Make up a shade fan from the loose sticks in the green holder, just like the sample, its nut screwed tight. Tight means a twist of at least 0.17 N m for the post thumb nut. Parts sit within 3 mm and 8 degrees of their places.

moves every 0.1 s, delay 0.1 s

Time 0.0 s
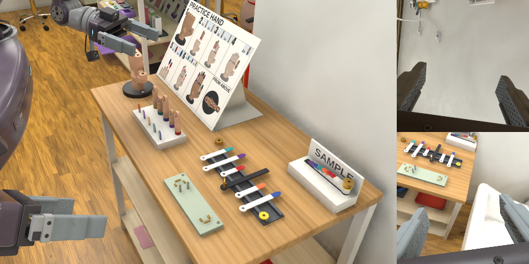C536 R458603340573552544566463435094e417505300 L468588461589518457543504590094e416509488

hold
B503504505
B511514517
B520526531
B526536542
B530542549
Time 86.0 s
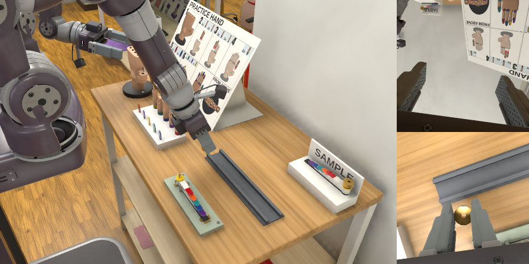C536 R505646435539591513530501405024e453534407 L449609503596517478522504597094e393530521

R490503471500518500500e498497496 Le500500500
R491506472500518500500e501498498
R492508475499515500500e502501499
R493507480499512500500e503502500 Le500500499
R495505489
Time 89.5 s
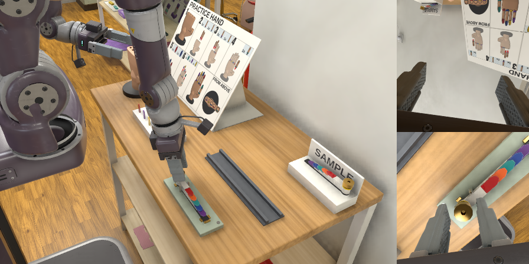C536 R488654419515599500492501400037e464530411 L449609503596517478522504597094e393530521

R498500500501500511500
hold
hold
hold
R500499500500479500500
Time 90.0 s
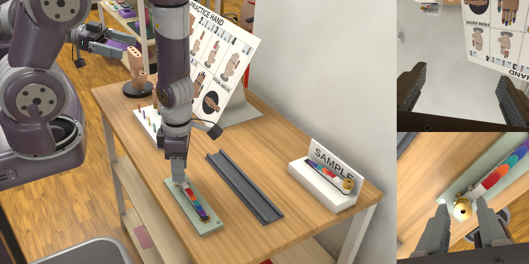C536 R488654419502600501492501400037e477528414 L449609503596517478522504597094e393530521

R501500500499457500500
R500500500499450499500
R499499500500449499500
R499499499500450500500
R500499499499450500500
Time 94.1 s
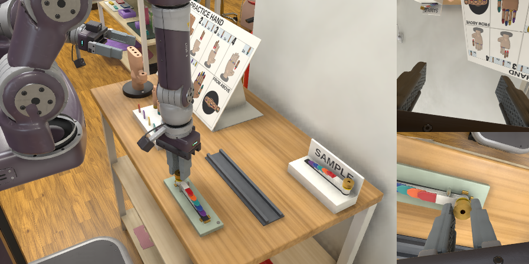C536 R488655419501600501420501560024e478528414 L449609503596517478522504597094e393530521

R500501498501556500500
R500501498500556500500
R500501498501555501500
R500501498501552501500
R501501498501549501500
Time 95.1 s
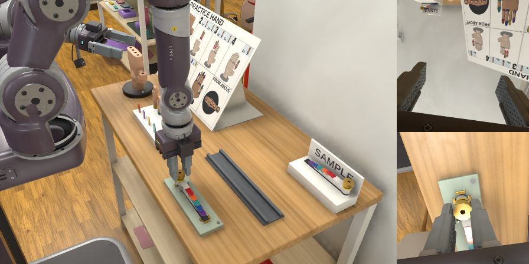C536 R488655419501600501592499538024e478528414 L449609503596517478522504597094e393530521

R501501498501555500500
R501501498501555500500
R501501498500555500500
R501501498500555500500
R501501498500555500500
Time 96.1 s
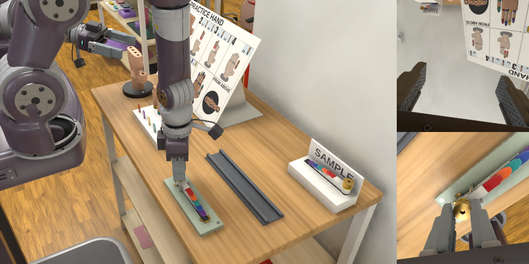C536 R488655419501600501499501400024e478528414 L449609503596517478522504597094e393530521

R501501497500555500500
R501501497500555500500
R500500497500556500500
R500500497500546501500
R500500497500525501500
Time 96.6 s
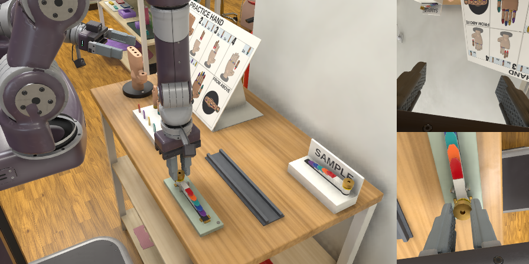C536 R488655419502600501413502450024e477529414 L449609503596517478522504597094e393530521

R500500497500508500500
hold
hold
R500499499500500500500
hold
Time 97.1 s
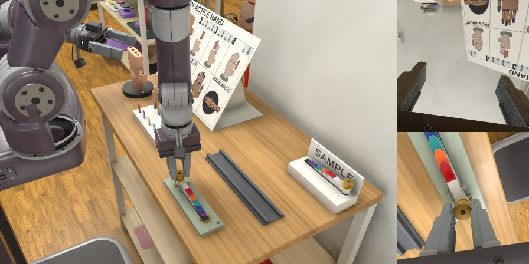C536 R488655419501600502404502471024e478528414 L449609503596517478522504597094e393530521

hold
hold
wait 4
R499499499500500500515
R499499499500500500510
hold
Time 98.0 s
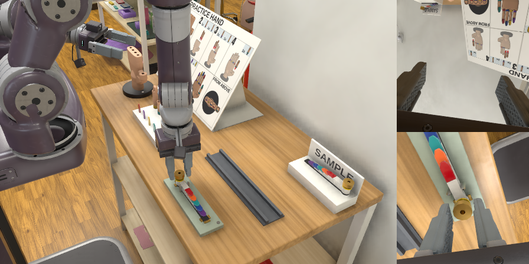C536 R488655419501600502404501471039e478528414 L449609503596517478522504597094e393530521

R500500500
R500500500500497500500
R500499499499479499500
R500499498499458499500
R500499499499447499500
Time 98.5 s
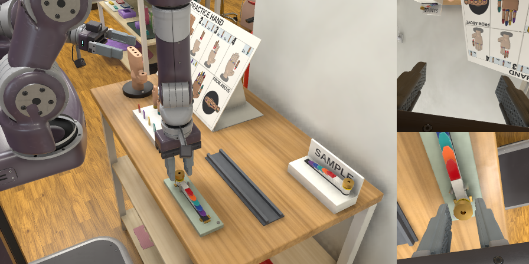C536 R488655419501600501413502451034e478528414 L449609503596517478522504597094e393530521

R499499499499445499500
R500499500499446500500
R500499500500446500500
R500500500500446500500
R500499499500446499500
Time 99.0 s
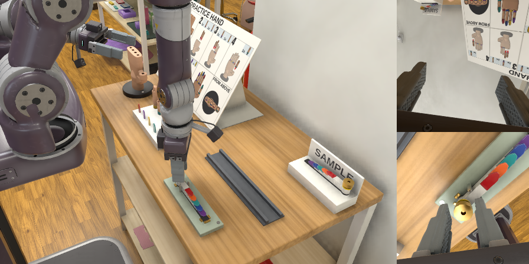C536 R488655419501600501498501400034e478528414 L449609503596517478522504597094e393530521

R499499499500446499500
R499499499499447499500
R499500499499447499500
R500500500500446500500
R500499500500446500500
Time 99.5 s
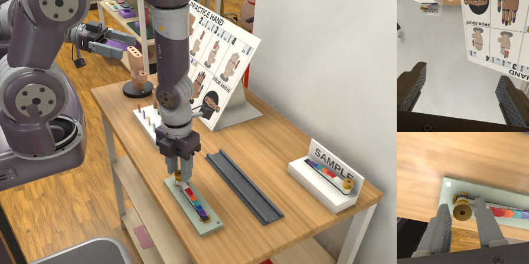C536 R488655419502600501585499448034e477528414 L449609503596517478522504597094e393530521

R500499499499447499500
R500499499499446499500
R499499500499446500500
R499500500500446500500
R500500500500446500500
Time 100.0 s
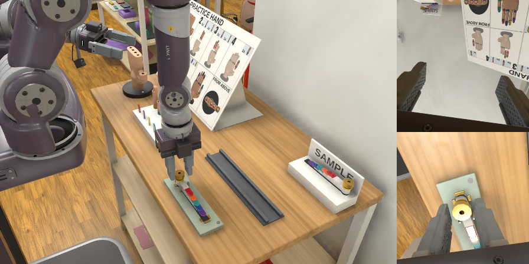C536 R488655419501600501588498547034e478528414 L449609503596517478522504597094e393530521

R499499499499446499500
R499499499499447499500e497500499 Le500500501
R499500499499447500500
R499499499499446500500
R500499500500446500500
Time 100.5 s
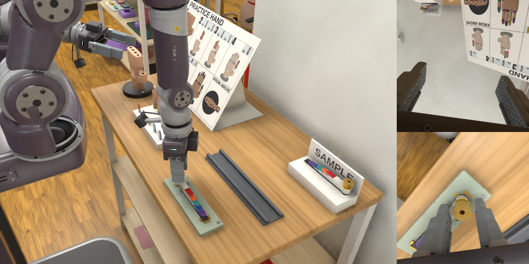C536 R488655419502600501505499600034e476529413 L449609503596518478522504597094e393530521

R500500500500446500500
R500500499499447500500
R499499499499447499500
R499499499500446499500e499500500
R500499499499449499500e501499501
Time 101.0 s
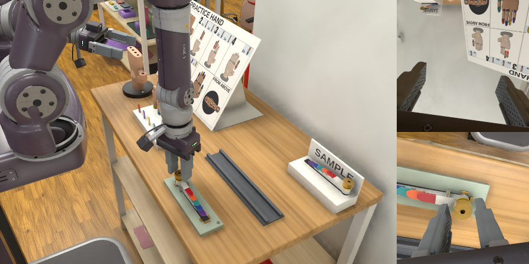C536 R488655419502600501416501555034e478528414 L449609503596517478522504597094e393530521

R500500499499467500500e500500501
Re500500500
Re500499500
R500499500500501499487e500499500
Re500499500
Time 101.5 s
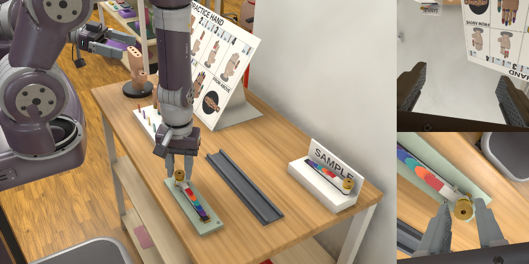C536 R488655419501600501402501518034e478528414 L449609503596517478522504597094e393530521

Re501499500
R499499499500500500500e501500500
R499499499500502500490e501500500
R500500499501521500490
R500501498501543500490
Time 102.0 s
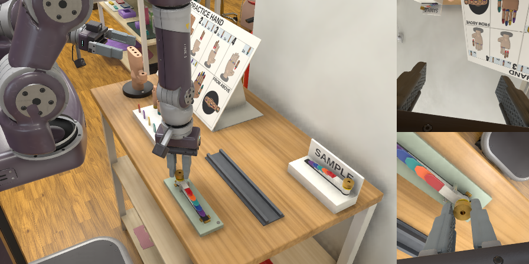C536 R488655419501600501402501519024e478528414 L449609503596517478522504597094e393530521

R500501498501553500500
R500501498501554501500
R500501498501555501500
R500501498501555501500
R500501498501555501500
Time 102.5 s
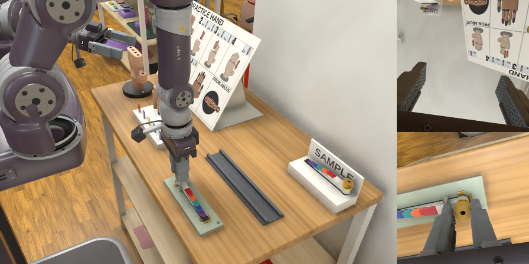C536 R488655419502600501466500594024e479528414 L449609503596517478522504597094e393530521

R500501498501555501500
R500501498501555501500
R500501498501555500500
R500501498501555500500
R501501498501555500500
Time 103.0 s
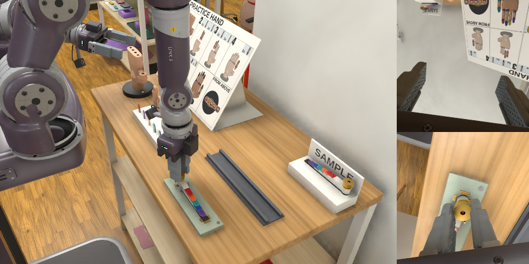C536 R488655419501600501564499577024e478529414 L449609503596517478522504597094e393531521

R501501498501555500500
R501501498500555500500
R501501498500555500500
R500500497501555500500
R500500497501555500500
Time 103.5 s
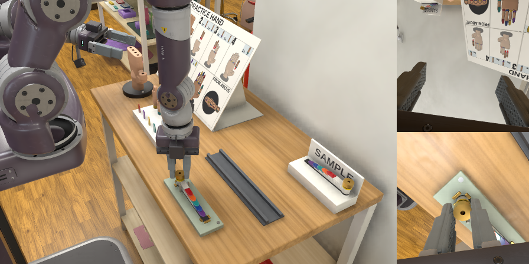C536 R488655419501600501599499484024e478529414 L449609503596517478522504597094e393530521

R501501498500555500500
R501501498500555500500
R500500497500555500500
R500500497500555500500
R501501497500555501500
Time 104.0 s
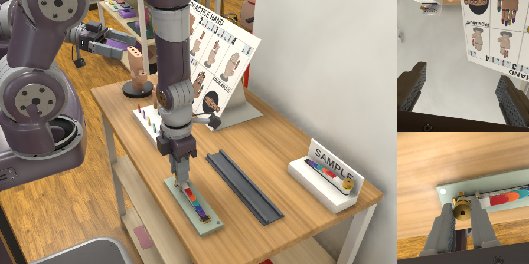C536 R488655419501600501546501411024e478529414 L449609503596517478522504597094e393530521

R501501498501555501500
R501500497500555500500
R500500497500556500500
R500500497500556500500
R500500498500555500500
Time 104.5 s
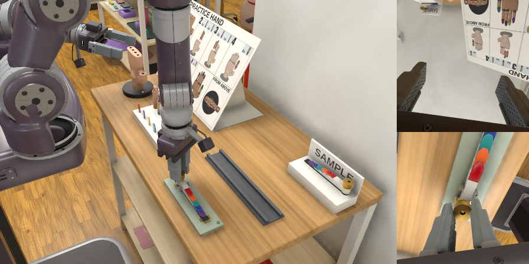C536 R488655419501600502438502422024e478529414 L449609503596517478522504597094e393530521

R500499498500552501500
R500499498500534501500
R500500498500513500500
hold
hold
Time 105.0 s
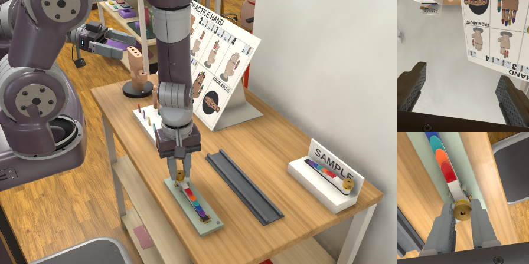C536 R488655419501600501404502472024e478529414 L449609503596517478522504597094e393530521

R500499498500500500514
R500499498500500500510
hold
hold
R499500500500497500500
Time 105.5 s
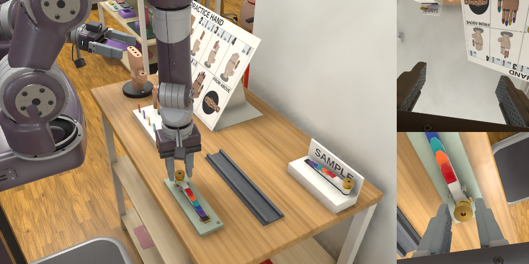C536 R488655419501600501404502472034e478529414 L449609503596518478522504597094e393530521

R499499500499479500500
R499499500499458499500
R500499500500448499500
R500499500500445500500
R500499500499445500500
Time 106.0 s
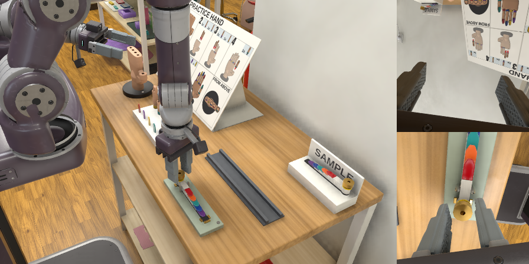C536 R488655419501600501439502421034e478529414 L449609503596517478522504597094e393530521

R499499499499446499500
R500499499500446499500
R500499499500447500500
R499499499499446500500
R500499500500446499500
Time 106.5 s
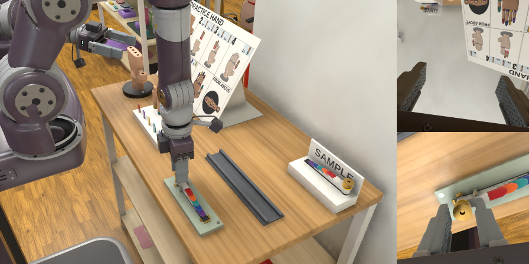C536 R488655419501600501538500407034e478529414 L449609503596517478522504597094e393530521

R500500500500446499500
R499499499499446499500
R500499500499447500500
R500499500500446500500
R499500499500446500500
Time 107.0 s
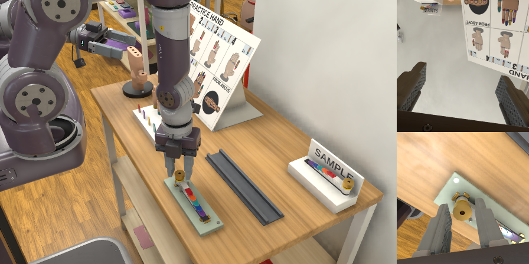C536 R488655419501600501599499486034e478528414 L449609503596517478522504597094e393530521

R499499499499446499500
R500499500499446499500
R500500500500446500500
R499500499500446500500
R499499499499446499500
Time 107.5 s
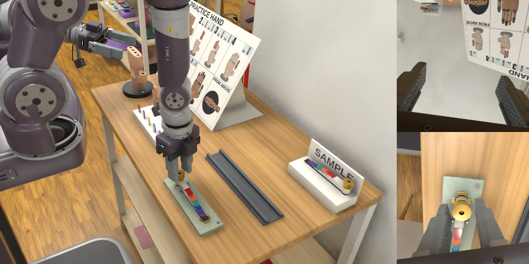C536 R488655419501600501562498578034e477529414 L449609503596517478522504597094e393530521

R499499499499446499500
R499500500499446500500
R500500499499446500500
R500500499500446500500
R500499499500446500500
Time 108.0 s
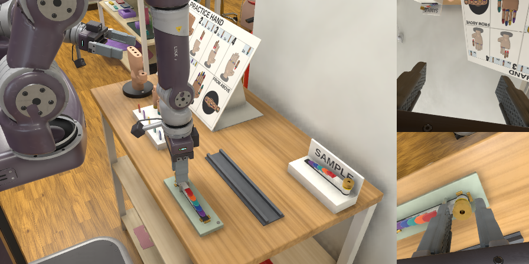C536 R488655419502600501464500593034e477529414 L449609503596517478522504597094e393530521

R499499499500446500500
R500499500499446499500
R500499500499448499500e494501499
R499499499500468499500e499500500
R499500499500489500500
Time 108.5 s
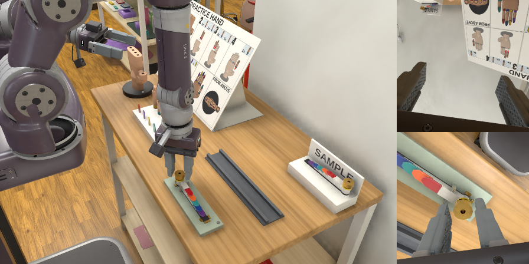C536 R488655419501600501402501522034e478529414 L449609503596517478522504597094e393530521

Re495501499
R500499500500500500487e496500500
Re500500500
Re501500500 Le499499497
Re500500500
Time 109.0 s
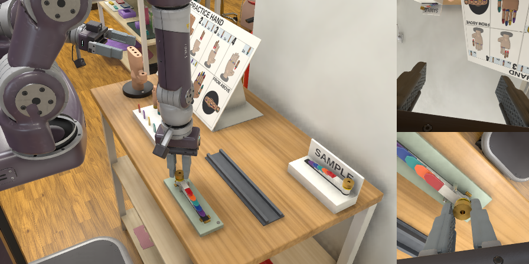C536 R488655419501600501402501517024e478529414 L449609503596517478522504597094e393530522

R500499499500503500490e499500500
R500500498500521500490e501500500
R500501498501542500490e501501500
R500501498501553500500
R500501497501555501500
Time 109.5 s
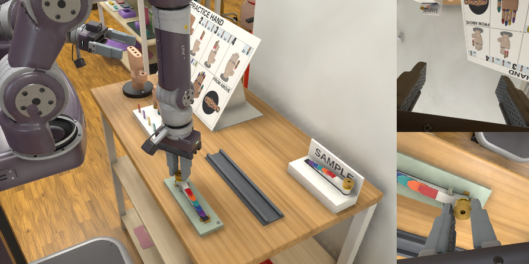C536 R488655419502600501417501556024e478529414 L449609503596517478522504597094e393530521

R500501498501555501500
R500501498501555501500
R500501498501555501500
R500501498501555501500
R500501498501555501500
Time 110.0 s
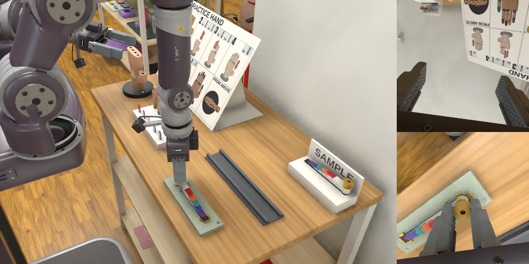C536 R488655419502600501506499600024e479529415 L449609503596517478522504597094e393530521

R500501498501556500500
R500500498501556500500
R501500498501555500500
R501501498501554500500
R501501498501555500500
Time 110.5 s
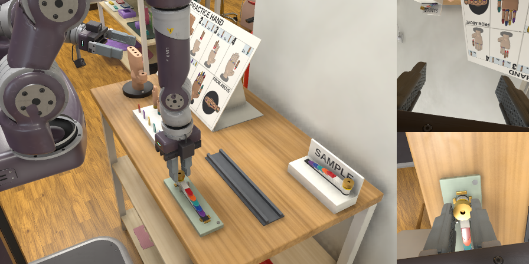C536 R488655419501600501584499554024e478529414 L449609503596517478522504597094e393530521

R500500498500555500500
R500500498500555500500
R501500498500555500500
R501500498501556500500
R500501498501555500500
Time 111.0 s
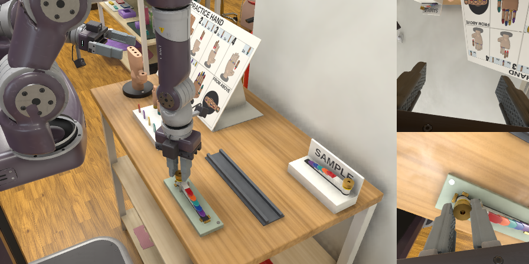C536 R488655419501600501584500446024e478529414 L449609503596517478522504597094e393530521

R500500498500555500500
R501500498500555500500
R501501498500555500500
R500500497500555500500
R500500497500555501500
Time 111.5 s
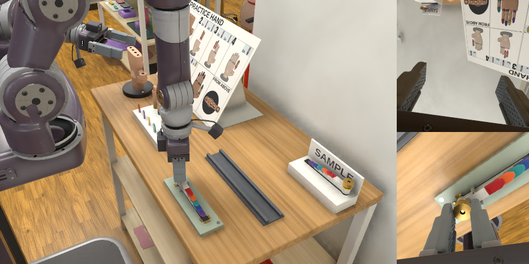C536 R488655419502600501496501400024e478529414 L449609503596517478522504597094e393530521

R501501497501556501500
R501501497500556500500
R500500497500555500500
R500499497500552500500
R500499498500534500500
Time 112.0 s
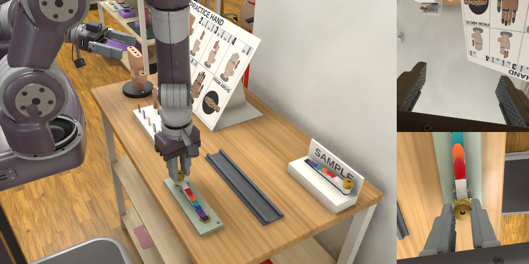C536 R488655419502600502412502452024e478529414 L449609503596517478522504597094e393530521

R500500498499514501500
hold
R500500498500500500500
hold
hold
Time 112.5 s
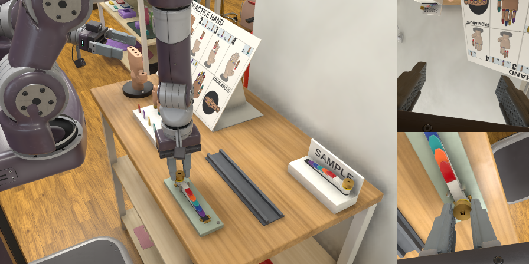C536 R488656419501600502404502472024e478529414 L449609503596517478522504597094e393530521

R500499499500500500500
hold
hold
hold
R499500499500500500515
R499500499500500500510
